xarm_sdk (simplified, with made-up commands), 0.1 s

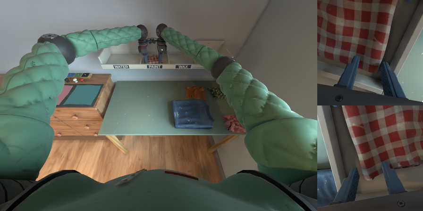R 1019 -9 1141, 3 7 -100, 99 12 4, 42. L 1006 108 1140, 6 -6 -100, -99 -12 -5, 39. Base. Head 0 52. Camera 148 1 1622, 61 0 -80, 0 -100 0
right.set_servo_cartesian([1019.1, -9.1, 1140.6, 177.8, -3.8, 97.3])
right.set_gripper_position(325)
left.set_servo_cartesian([1006.1, 108.1, 1139.5, -177.3, -3.9, -83.3])
left.set_gripper_position(300)
base.move(0.0, 0.0, 0.0)
head.move(0.0, 51.9)

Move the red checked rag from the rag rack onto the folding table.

right.set_servo_cartesian([1017.6, -9.2, 1126.9, 177.5, -4.1, 97.4])
left.set_servo_cartesian([1003.5, 107.1, 1125.7, -177.3, -3.9, -83.4])
